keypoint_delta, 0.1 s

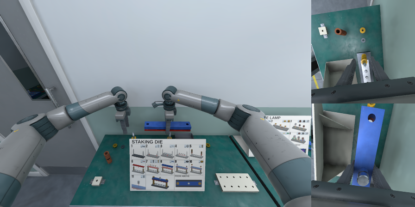R 76 531 506, 0 100 -1, 1 1 100, 50. L -197 534 507, 0 100 0, 0 0 100, 48. Base. Camera 1553, 0 55 83, 100 0 0

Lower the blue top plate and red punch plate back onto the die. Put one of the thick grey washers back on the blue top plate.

R474495499501500511501500490 L465492499501501500501500500 B500500500
